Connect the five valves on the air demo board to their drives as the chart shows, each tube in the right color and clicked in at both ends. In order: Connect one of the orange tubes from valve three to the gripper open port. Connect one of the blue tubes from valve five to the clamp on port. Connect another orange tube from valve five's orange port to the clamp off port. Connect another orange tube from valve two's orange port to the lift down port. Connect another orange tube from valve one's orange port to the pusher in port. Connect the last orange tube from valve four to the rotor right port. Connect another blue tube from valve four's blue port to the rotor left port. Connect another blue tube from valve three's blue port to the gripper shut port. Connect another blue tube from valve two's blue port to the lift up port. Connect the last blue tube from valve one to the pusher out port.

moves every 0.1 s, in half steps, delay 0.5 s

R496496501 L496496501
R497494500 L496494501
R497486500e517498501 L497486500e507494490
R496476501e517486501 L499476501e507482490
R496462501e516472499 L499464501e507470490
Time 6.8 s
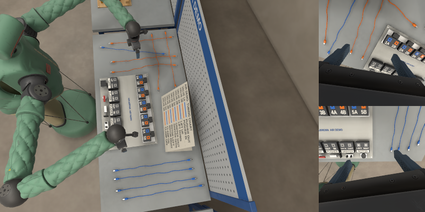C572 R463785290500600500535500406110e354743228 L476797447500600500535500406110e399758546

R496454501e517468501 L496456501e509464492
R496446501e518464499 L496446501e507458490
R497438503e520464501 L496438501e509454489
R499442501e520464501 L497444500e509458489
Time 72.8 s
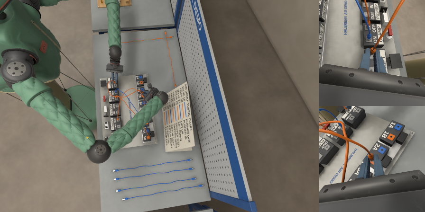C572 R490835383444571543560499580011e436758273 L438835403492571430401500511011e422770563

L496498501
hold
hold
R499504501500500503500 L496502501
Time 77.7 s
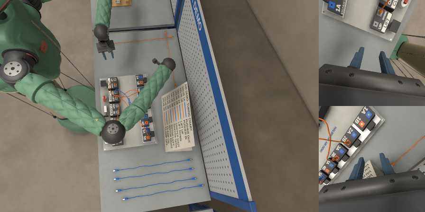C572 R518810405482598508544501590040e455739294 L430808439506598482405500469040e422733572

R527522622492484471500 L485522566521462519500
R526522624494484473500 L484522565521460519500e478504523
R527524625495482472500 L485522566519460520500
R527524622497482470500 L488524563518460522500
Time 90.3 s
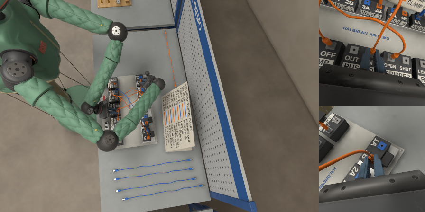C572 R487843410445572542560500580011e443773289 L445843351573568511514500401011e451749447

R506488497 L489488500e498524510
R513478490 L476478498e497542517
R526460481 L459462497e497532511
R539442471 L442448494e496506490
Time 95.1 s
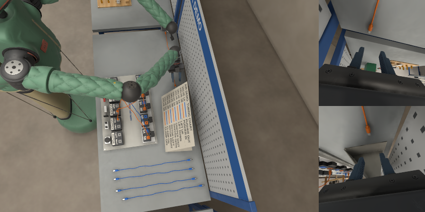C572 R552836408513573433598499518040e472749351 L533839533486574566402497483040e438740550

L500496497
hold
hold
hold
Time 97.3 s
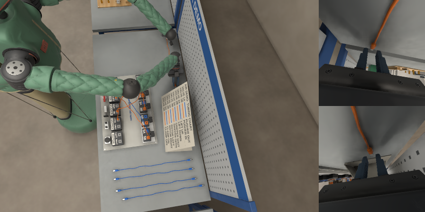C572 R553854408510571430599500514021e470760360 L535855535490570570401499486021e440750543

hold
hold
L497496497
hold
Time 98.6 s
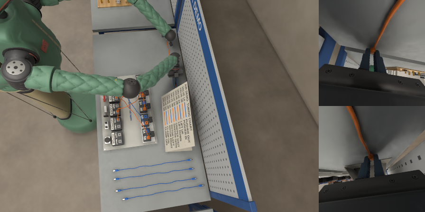C572 R553854408510571430599500514011e470759359 L535854535490571570401500487011e439748546

R445434527523524501500 L458458482455522501500
R447440522523524501500 L458460485453522503500
R450442523523522501500 L458462482455520504500e450504552
R451446521521520499500 L459466483459518506500
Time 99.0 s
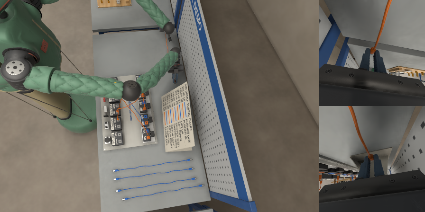C572 R549841411505576435600499507011e471753352 L532843533496581559400500494011e434739557

R453450520517518498500e502472487 L458468482464518506500
R453456520514516498500e504468496 L455474482470514506500
R460460521510510499500e503478503 L458478482480510505500
R463468519507506502500e501496507 L461482482487506504500
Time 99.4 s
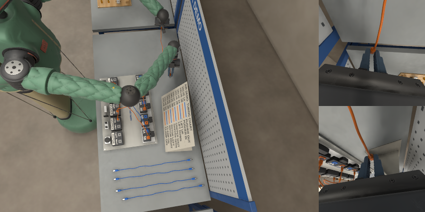C572 R538827417496585448600499490011e471748342 L524833530503595531400500510011e420735575

R473478512 L471488486
R481486507 L478490488
hold
L494494497
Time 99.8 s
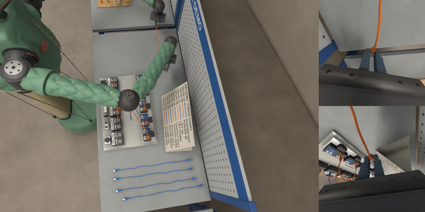C572 R529817421492591460598499478011e470743335 L516827527501600506402500522011e409735585

R497498497501500499500
hold
hold
hold
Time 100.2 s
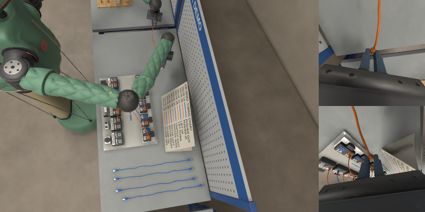C572 R524812425490592463597500475011e470741334 L509825524500600501403500524011e405734588

hold
B500499500
B500495500
B500489500
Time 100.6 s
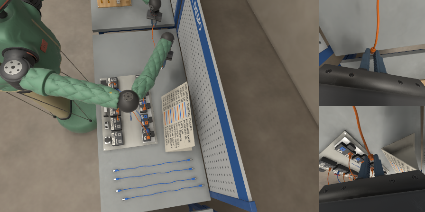C572 R523812425491593463597500475011e470741333 L509825524500600501403500524011e405734589

B499483500
B498477500
B498471500
B498466500
B498461500
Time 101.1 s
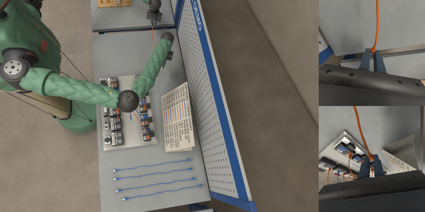C572 R523812425491593463597500475011e470741332 L509825524500600500403500524011e405734588

B497455500
B497451500
B497445500
B497442500
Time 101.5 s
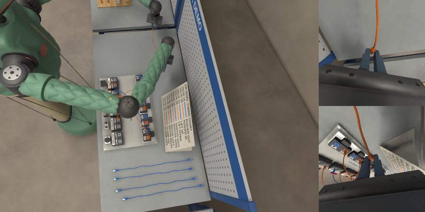C572 R524812415491593463597500475011e471741323 L510825515500600501403500524011e406734579

B496438500
B496435500
B496432500
B496431500
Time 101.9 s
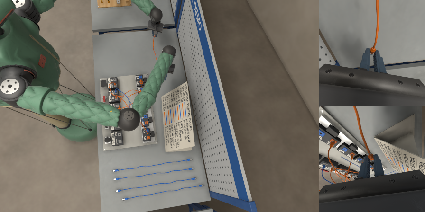C572 R526812398491593463597500475011e472741306 L511825498500600500403500524011e407734562

B496428500
B496428500
B496427500
B495426500
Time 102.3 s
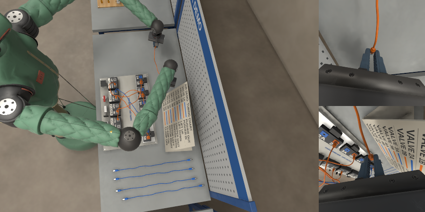C572 R528812373491593463597500475011e474741281 L513825472500600501403500524011e409734537

L497496497 B495426500
B496428500
B496428500
B496431500
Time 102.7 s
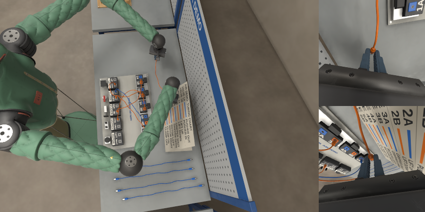C572 R530812345491593463597500476011e477741253 L515825444500600501403500524011e411734508

B496432500
B496435501
B496439500
B497442500
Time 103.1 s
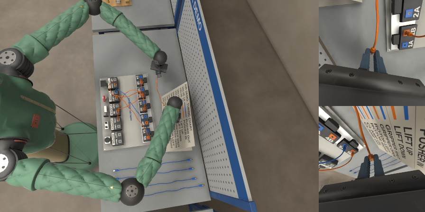C572 R532812314491593463597500476011e479741222 L518825414500600501403500524011e413734478

B497446500
B497449500
B497455500
B498461500
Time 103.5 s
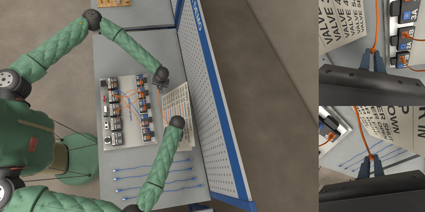C572 R535812287491593463597500476011e481741195 L520825386500600501403499524011e415734451

B498466500
B498471500
B499478500
B499483500
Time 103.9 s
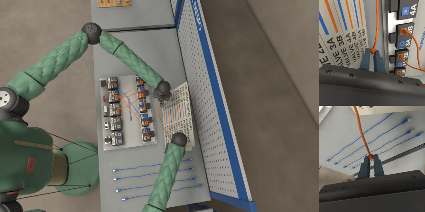C572 R536812264491593463597500476011e483741173 L522825364500600501403499524011e417734428

B499489501
hold
hold
hold
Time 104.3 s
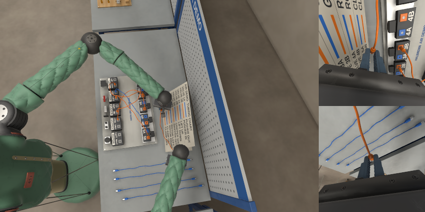C572 R538812250491593464597500476011e484741158 L523825349500600501403499524011e418734414

hold
hold
hold
R487496501 L496496496
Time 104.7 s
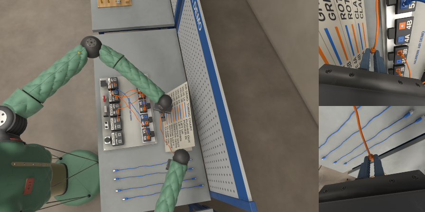C572 R538812245491593464597500476011e485741154 L523825344500600501403499524011e418734409

R474496511 L494496497
R453496523503502500500 L490496498497500500500
R434496535507506499500e504494516 L487494495496502501500
R414492546513514496500e504480510 L486488494491504503500
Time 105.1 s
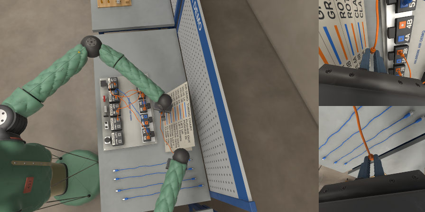C572 R538812246491593463597500476011e485741153 L523825345500600500403500524011e418734409

R399486554519520493500e501492501 L486478491489508502500
R389482558527528491500e495520483 L486470491481510504500
R389478558531532490500e492532477 L485462490479510506500
R395474558534536487500e492530480 L488456490477512508500
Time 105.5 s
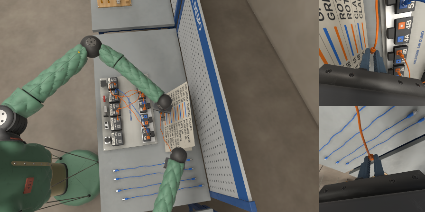C572 R533812248491593464597500475011e485742153 L522825345500600500403500524011e418734409

R396474556534538484500e492528480 L489456491476512509500
R401474555533538480500 L489458491476512509500
R404476555532536478500 L487460493476512509500
R402476556530538477500 L485460492476514509500
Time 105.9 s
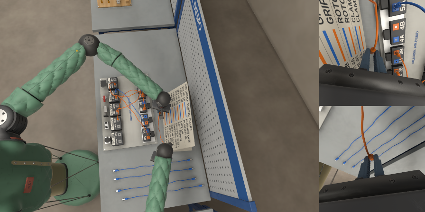C572 R514810259492597476593499463011e484739151 L520822344497600492404500529011e415735411

R404478552529538475500 L483462494477512511500
R405480551526536472500 L483464491477512511500
R404482552524536470500 L482468490477512511500
R407488550521536469500e513524587 L480472491478512512500e513510488
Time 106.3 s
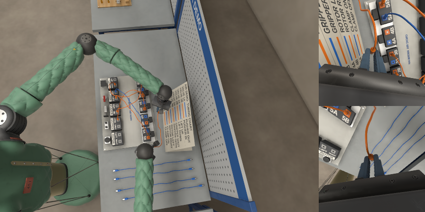C572 R494806271501600500580499440011e483743145 L518814342490597476407500536011e412735413

R402492551519538468500e512526609 L479476492478512512500
R407500550517538468500e507534628 L480486491478512512500
R409516547514536468500e499544641 L479504492480512514500
R419546543511532468500e493538641 L480534491481512512500
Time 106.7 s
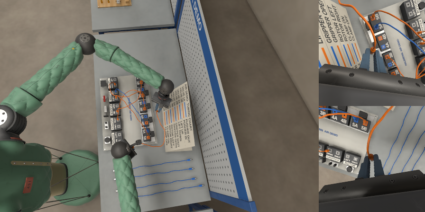C572 R474801283522596517561500421011e483748150 L515806341481590462411500545011e410737414

R434574535509528472500e493492638 L483564494486510511500
R463594522505522479500e494478607 L482590492488508508500
R488600511503514486500e490504565 L480598494493504504500
R510594505502508493500e489534521 L472592491497502503500
